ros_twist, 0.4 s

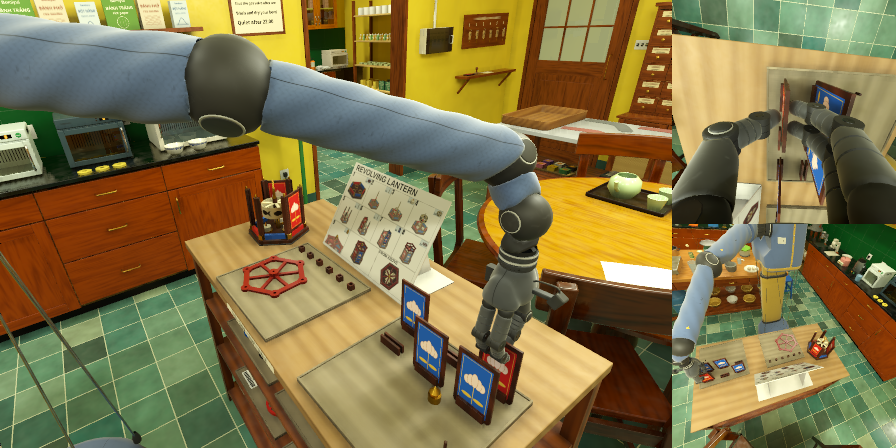R 864 -821 133, -1 -1 -100, -100 2 1, 9, tips 0 -16 176, 15 15 178, -15 15 178. Base. Camera 307 -1088 679, 52 72 -45, 80 -60 -5

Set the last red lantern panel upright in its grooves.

twist: {linear: {x: 0.000, y: 0.000, z: 0.001}, angular: {x: 0.00, y: 0.00, z: 0.00}}
gripper: {position: 0.000}
thumb: {thumb_x: 0.000, thumb_y: 0.008, thumb_z: -0.002}
index: {index_x: 0.000, index_y: -0.012, index_z: -0.002}
middle: {middle_x: 0.000, middle_y: -0.012, middle_z: -0.002}
cmd_vel: {linear: {x: 0.000, y: 0.000}, angular: {z: 0.000}}
